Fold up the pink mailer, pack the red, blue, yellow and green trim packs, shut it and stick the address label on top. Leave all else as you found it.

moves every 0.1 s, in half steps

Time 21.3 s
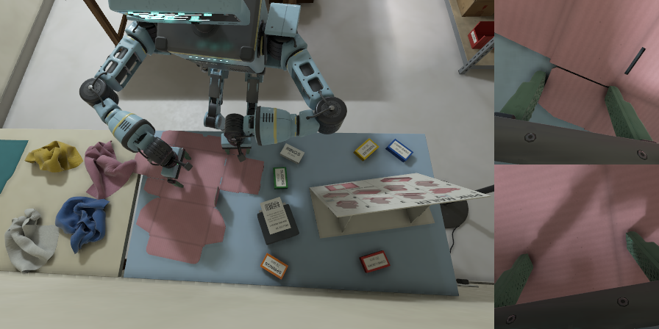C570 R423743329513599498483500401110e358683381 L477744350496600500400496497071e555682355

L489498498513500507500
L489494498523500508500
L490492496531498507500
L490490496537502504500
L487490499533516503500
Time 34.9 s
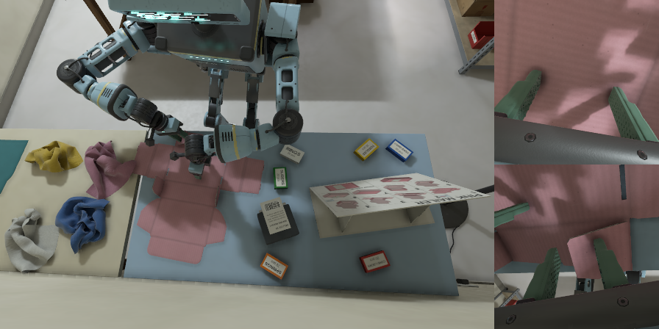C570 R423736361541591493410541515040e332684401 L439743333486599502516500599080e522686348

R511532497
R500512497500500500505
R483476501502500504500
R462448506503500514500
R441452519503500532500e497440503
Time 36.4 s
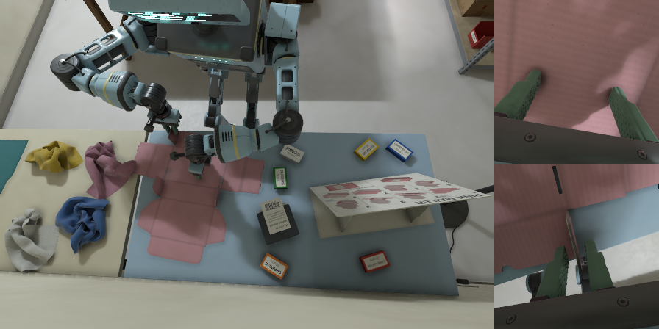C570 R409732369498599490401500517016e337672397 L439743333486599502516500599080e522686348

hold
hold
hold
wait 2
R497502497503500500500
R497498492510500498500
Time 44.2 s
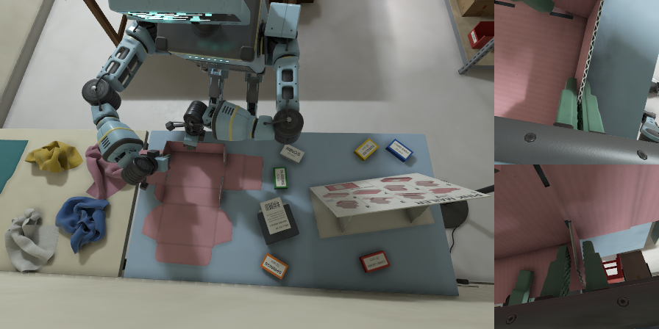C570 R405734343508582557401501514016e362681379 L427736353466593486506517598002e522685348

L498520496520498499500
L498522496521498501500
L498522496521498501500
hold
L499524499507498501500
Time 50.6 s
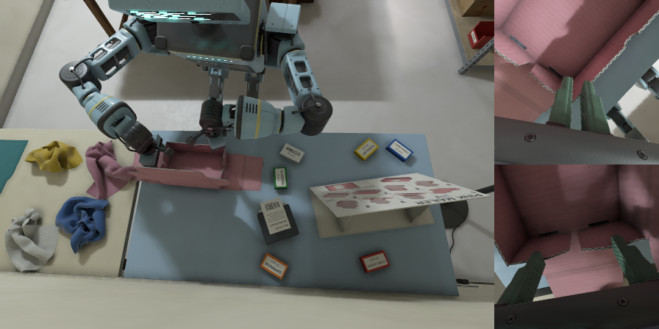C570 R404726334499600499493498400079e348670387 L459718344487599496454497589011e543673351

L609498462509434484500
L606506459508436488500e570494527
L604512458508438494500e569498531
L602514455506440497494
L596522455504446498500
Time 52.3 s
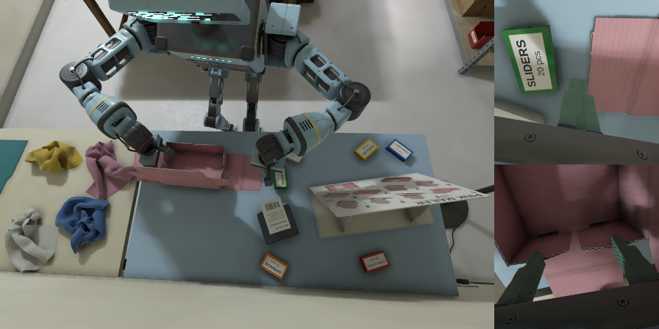C570 R404726334499600499493498400079e348670387 L506732326497600501403497526000e573679366

hold
L499502499
L499506499
L498528496
L500548494
L501550496
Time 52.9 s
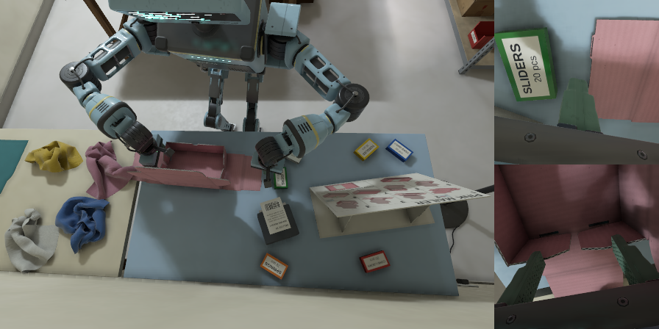C570 R404726334499600499493499400079e348670387 L506738326497600501403497526000e573681366

L500540497
L499532499
L496526499
L487514499
L479512499
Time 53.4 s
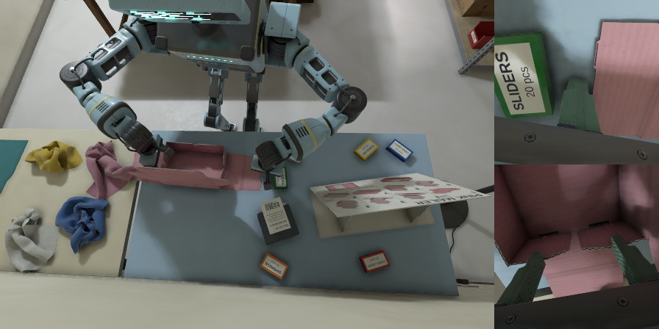C570 R405726334499600499493499400079e348671387 L506744325498600501403498525000e572684365

L476512500
hold
hold
L489512500502500504500
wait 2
L490508499
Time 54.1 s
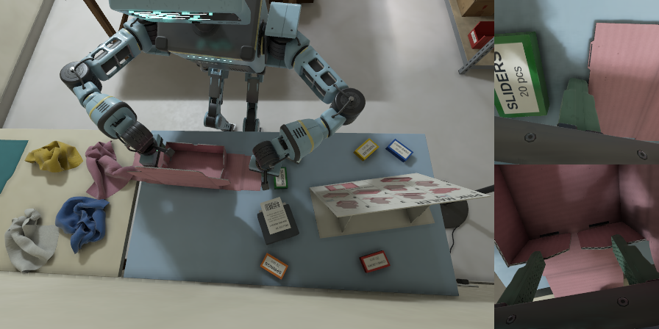C570 R405726334499600499493499400079e348671387 L504744325499600500403499525000e571684364

L492504500499502504500e501494501
L492500500485504511500
L493498499469504515500
L496492499460504517500
L496488499455500519500
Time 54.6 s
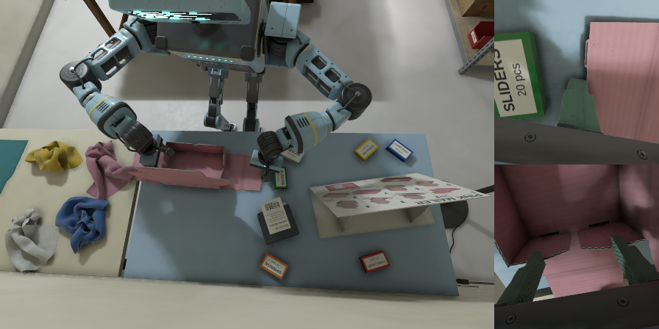C570 R405726334499600499493499400079e348670387 L504743325490598481404496528000e577684370

L494484500457490517500
L493482502462480514500
L493478502478470509500
L493478502496464507500
L490476499522478509500
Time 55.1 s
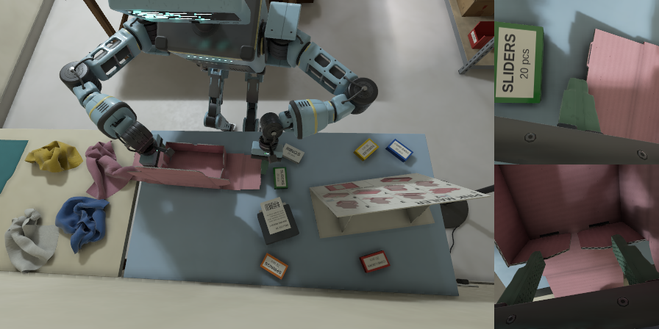C570 R405726334499600499493499400079e348670387 L503738326489587453401492508000e582685375

L486470501542498514500e488474486
L477460501552506518500
L467450500553510522500
L458444502546512521500
L453444500533514514515
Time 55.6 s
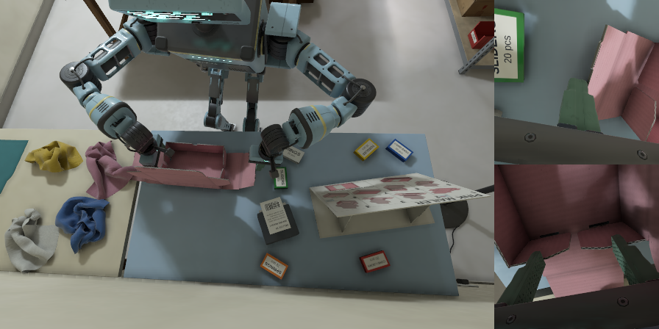C570 R405726334499600499493499400079e348670387 L497726327473596493404474504000e577680370

L449452499517512508500
L449462499506506503529
L448468501501502493500
L446474502499500486526e442468463
L445480504499500480500
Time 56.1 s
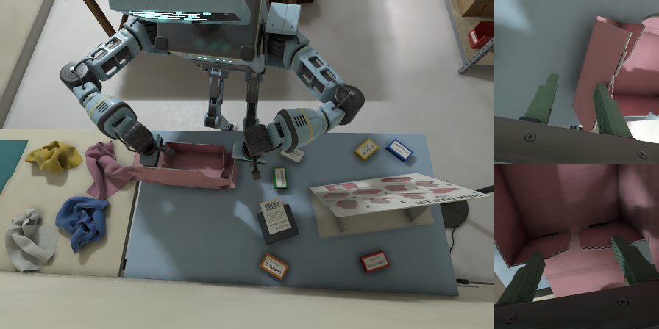C570 R405726334499600499493499400079e348671387 L483716328475597502403475508049e565675360

L446484502499500477526
L446492502498500479500
L449500502498500482523
L456510500499500483500
L462520500499500486506
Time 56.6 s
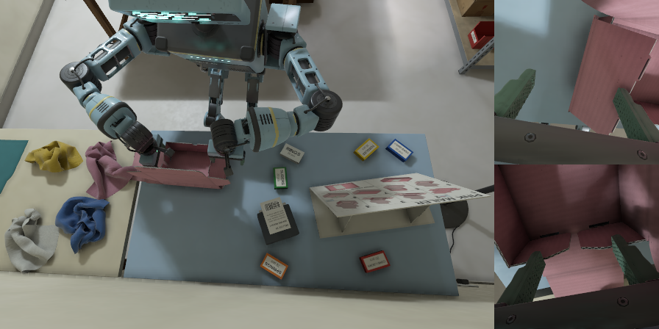C570 R405726334499600499493499400079e348671387 L470714329494600501401494508092e546669352

L467532500
L472544501500500497497
L479550499500500506500
L484548499502500513483e513528501
L483536498502500513500e506522500
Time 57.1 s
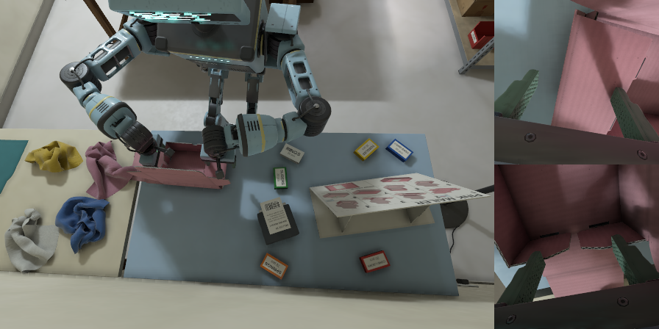C570 R405726334499600499493499400079e348671387 L463725329492600501401492507078e541675350

L479524499500502506484e491512498
L477520501500500497500e477504495
L483526501500500489493
L490528499499500486500
R497524500503500500500 L497528500501500484487
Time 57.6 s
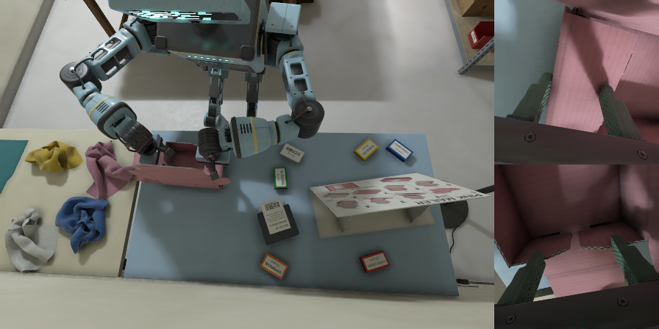C570 R405726335499600500493499400078e348670387 L458729330494600500400494508056e535676349

L504530498501500487500
L506534500501500493488
L507532498501500496500
L506530500501500499493
L510530498500500500500
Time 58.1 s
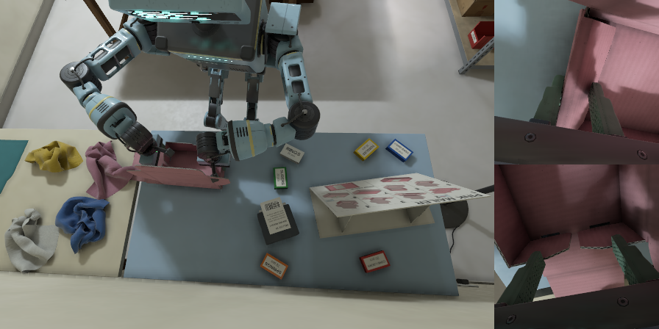C570 R405726334499600499493499400079e348670387 L460735330501600500400501508029e534678349

L508532497500500500490
L508518497
L508516497500500497490
L508512497500500497490
L510508498500500494490
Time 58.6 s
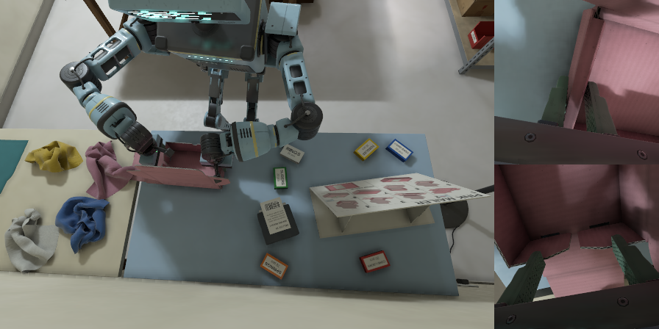C570 R405726334499600499493499400079e348670387 L461737330498600500400498508020e536680349

L511506497500500494490
L510504498501500493491
L508506497501498493492
L506506497500498494494
L503506497500500497495
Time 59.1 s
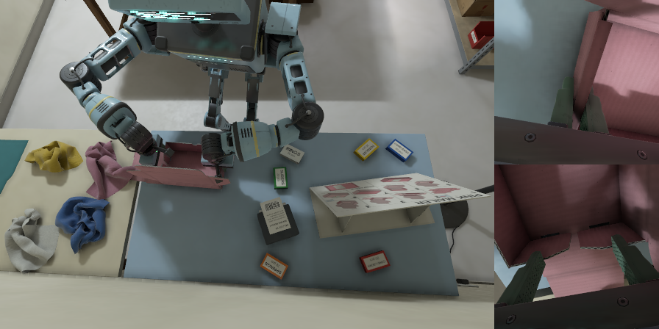C570 R405726334499600499493499400079e348670387 L462737330500600500400500508009e537680349

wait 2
L503512497500500497505
L503518497
L503528497
L504538498
L504546498e503514500
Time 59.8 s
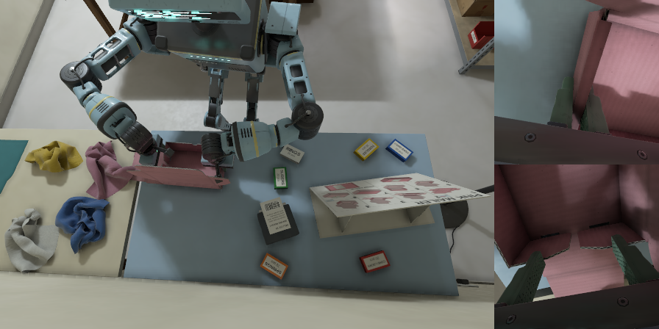C570 R405726334499600499493499400079e348671387 L462738330500600499400500509010e537680349

L504552498
L504554498
L504556498
hold
L504540498503498500506
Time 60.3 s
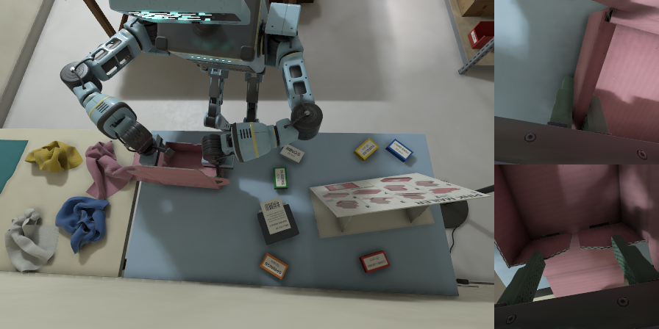C570 R405726334499600499493499400079e348671387 L462740329500600499400500508009e536681349

L503538500504498498504
hold
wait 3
R499514501 L503528500
R499500501503502500496 L503526500
R497480500503510500500
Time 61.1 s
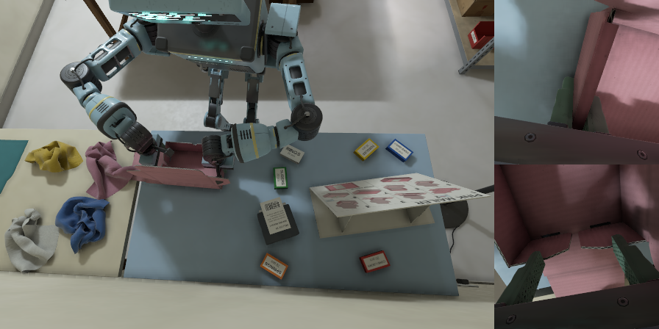C570 R405726335499600500492500400077e348671387 L462741330500600499400500508009e536681349

R494464500501520501485 L504524498
R487470499500538500500 L510524498
R479486499501554499487 L520524496
R476494500501560499500e483490512 L537526496
R476494500501560499487e484490515 L552528497
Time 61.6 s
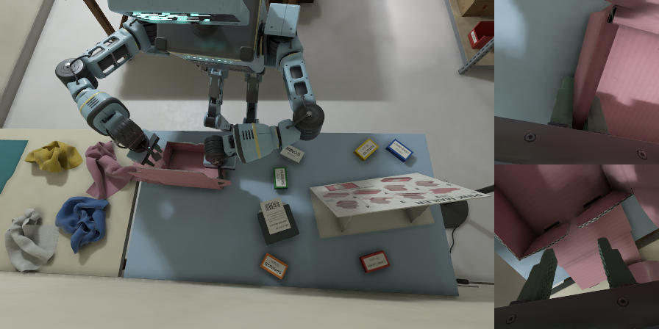C570 R400720335500600501455501411049e346668389 L464741329499600499400499508009e539681350

R476494500501560499500e485494513 L562528498
R473498500503560500487e486494515 L565528497
R470502500503560500500 L562526498
R466506499501560499487 L558526496
R463510499501560499500 L548526495
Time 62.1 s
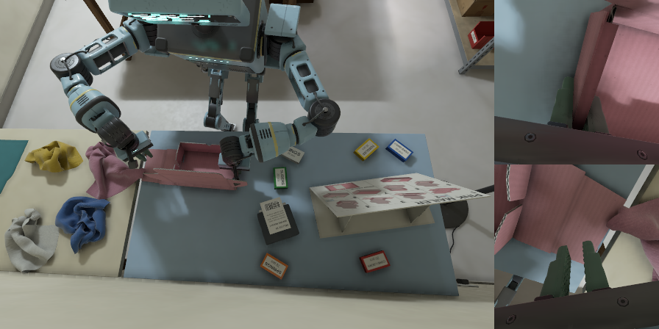C570 R392719336502600501413502450010e341667394 L478741328499600499400499508009e551681353

R462520500501558499490 L535526497e523504510
R463526499500552500500 L523530499e513506507
R467534500501542501500 L516532501e501508501
R473550500503526500500
R480558498
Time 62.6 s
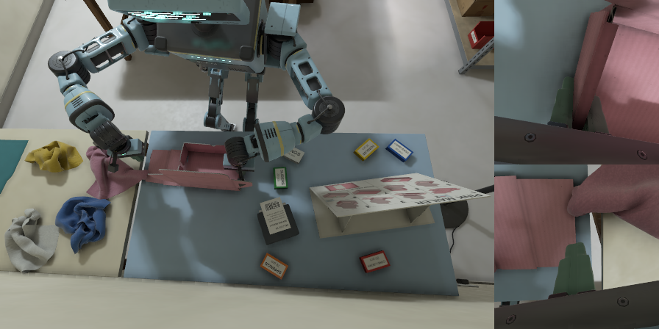C570 R382727336503600501400503491000e336670398 L481741328499600499400499508009e554681354

R489540498
hold
R503502497 L513532501503500497500
R503502497
hold
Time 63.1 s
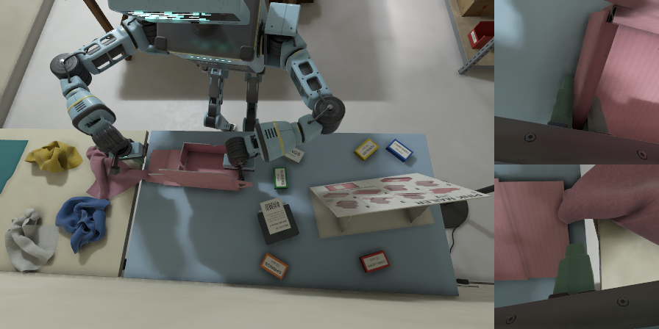C570 R381732337503600501400503491000e335673399 L481741328499600499400499508009e554681355

hold
hold
R504502496
hold
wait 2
R491528495
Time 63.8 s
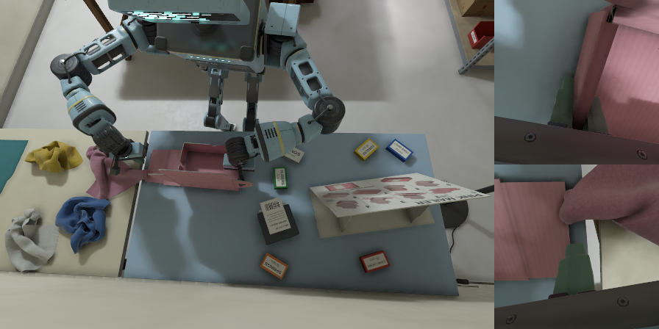C570 R381732336503600501400503491000e335673398 L481741328499600499400499508009e554681355

R484554491
R488554492e497516503
R497540494
R503530497
R504526498
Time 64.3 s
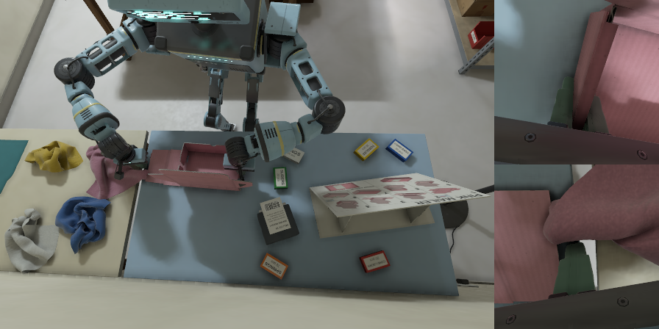C570 R379744335503600502400503491000e335677398 L481741328499600499400499508009e554680355

R513514498
R522514496500500500500
R524514498
hold
hold
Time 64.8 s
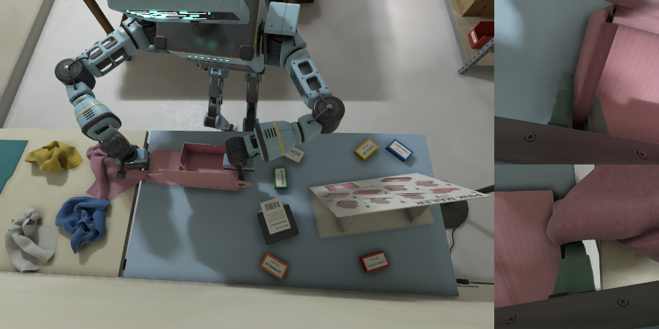C570 R380744335501600500400501492000e336678397 L481741328499600499400499508009e554680355

hold
hold
R515508498
R513504498500498494500
R510500498484496494500
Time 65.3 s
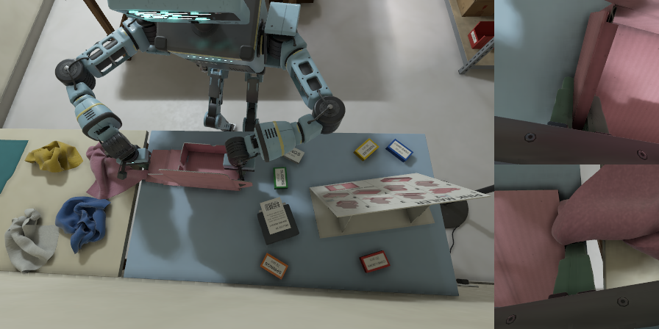C570 R381744335503600498400503491000e336678397 L481741328499600499400499508009e554680355

R506496497467494491500
R503492497457496490500
R503488497454500490500
R504484498456510492500
R506482500461520492500 L513532501
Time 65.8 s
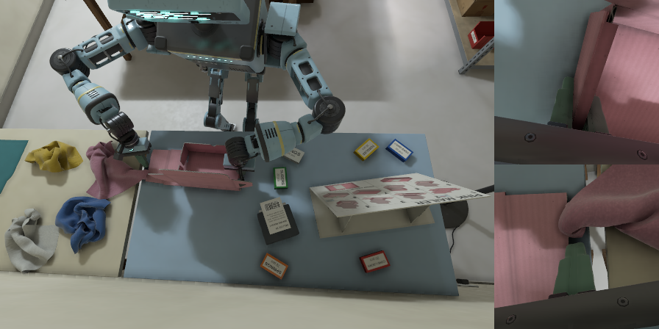C570 R382741335509591459400506492000e325680412 L481741328499600499400499508009e554680355

R507480501476532494500e488498519
R508480500494536495500
R510476495521522489500
R513472495540504480500
R521466495549494474500
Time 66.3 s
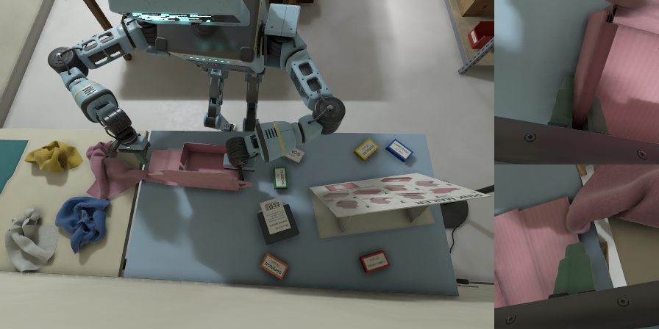C570 R384734336512594469402517513000e326678411 L481741328499600499400499508009e554681355

R531458493548490471500
R542448493540486474500
R546446494529486480515e536482455
R546454494517490488500e530476468
R545462493506494497529e527480471
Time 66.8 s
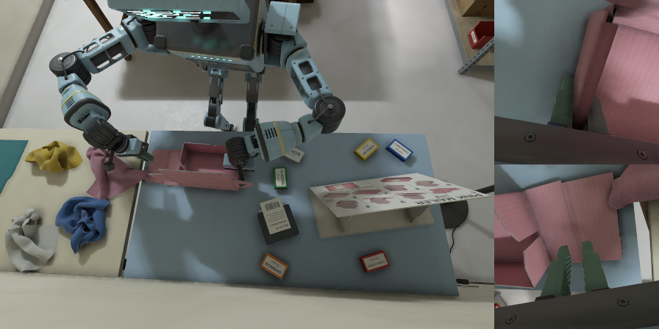C570 R395719335531595498405531509022e334673400 L481741328499600499400499508009e554680355

R545470493503498508500e530476471
R548472492502500515526e540472463
R552474491501500520500
R553486492501500523525
R555492494502500521500
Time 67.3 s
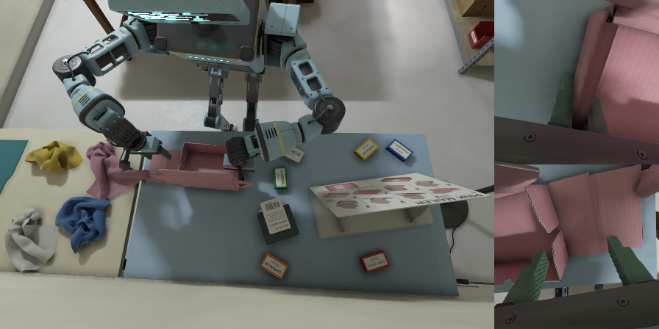C570 R409713333515599499402515508074e346666390 L481741328499600499400499508009e554681355

R554502495502500518522
R546512494501500517500
R539520493501500514506
R532530494502500507500
R525542496501500501497e521510486
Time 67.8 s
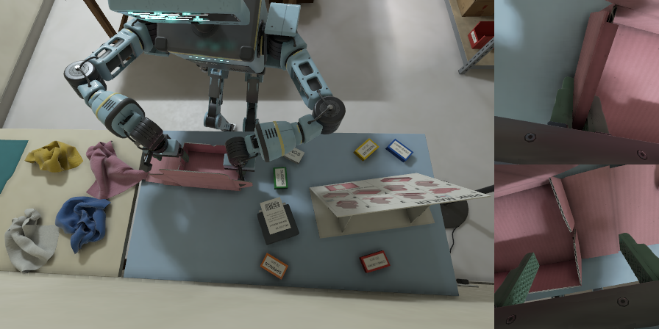C570 R420718333504600501400503509095e358664382 L481741328499600499400499508009e554681355

R518550495498500493500
R514548497499500486483
R515536495501500487500
R521526495500500494484
R524522495500500503500
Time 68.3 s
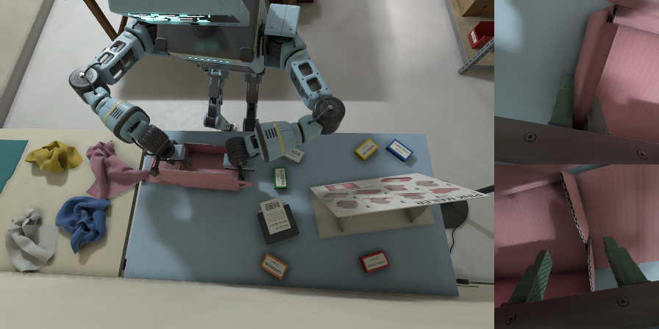C570 R425728332511599500401511509062e358670381 L481741328499600499400499508009e554681355

R520522496502500510494
R514518497501500514500
R506518497501500514488
R497522497500500508500
R494526497500500506490
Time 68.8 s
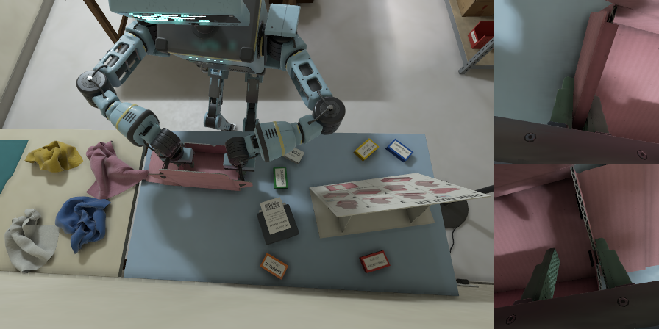C570 R426733332501600501400501509037e364671378 L481741328499600499400499508009e554681355

R493526496
R493524496501500501494
R491524498
R493524499500500500490
R494516497e493498505
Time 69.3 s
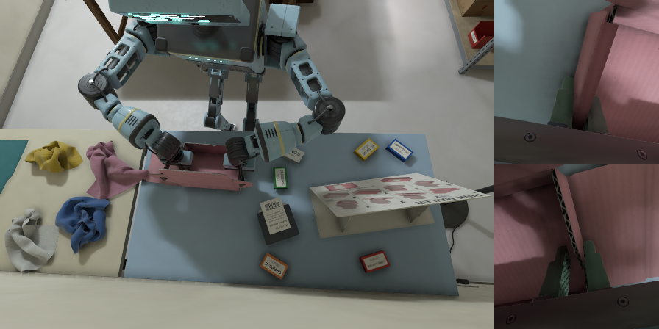C570 R424739333500600501400500509018e363674378 L481741328499600499400499508009e554681355

R496506496500500500491e499494501
R496496496
R493496499500500500492
R494492497
R497492497
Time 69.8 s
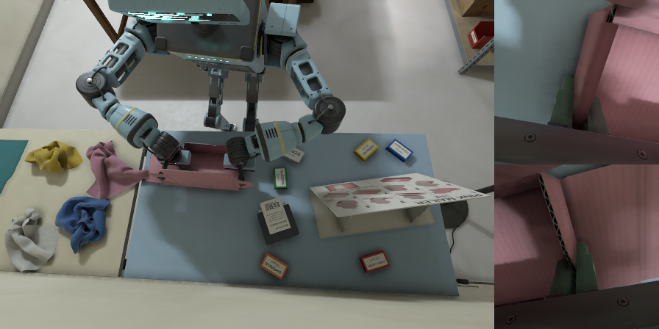C570 R422738332499600501400499509002e362673379 L481741328498600499400498508009e554681355

R500494497501500499500
hold
hold
R500502497500500500500
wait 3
R500502497500500500500
hold
hold
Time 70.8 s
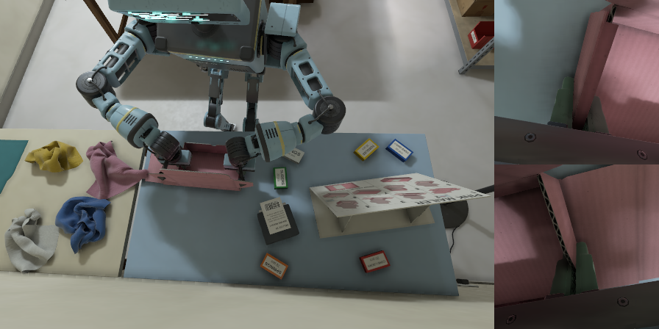C570 R422738333498600501400498508002e363672378 L481741328498600499400498508009e554681355

hold
R501500499500500500518
hold
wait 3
R501502496
R501502496500500500504
